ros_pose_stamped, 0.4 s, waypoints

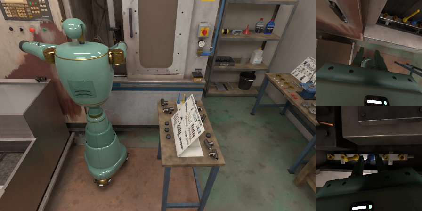R 622 -53 1031, 41 9 -91, 21 -98 0, 32. L 367 238 1151, 42 0 -91, -1 -100 0, 32. Base. Camera -1374 -475 1991, 79 -5 -61, -4 -100 3
right_pose: {position: {x: 0.6224, y: -0.0525, z: 1.0307}, orientation: {x: -0.971, y: -0.101, z: -0.216, w: 0.023}}
right_gripper: {position: 0.0317}
left_pose: {position: {x: 0.3667, y: 0.2380, z: 1.1512}, orientation: {x: 0.977, y: -0.002, z: 0.214, w: 0.001}}
left_gripper: {position: 0.0316}
base: {forward: 0.0000, left: 0.0000, turn_left: 0.000}

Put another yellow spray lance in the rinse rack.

right_pose: {position: {x: 0.6049, y: -0.0532, z: 1.0815}, orientation: {x: -0.971, y: -0.100, z: -0.216, w: 0.022}}
left_pose: {position: {x: 0.3666, y: 0.2380, z: 1.1513}, orientation: {x: 0.977, y: -0.002, z: 0.214, w: 0.001}}
base: {forward: 0.0000, left: 0.0002, turn_left: 0.000}
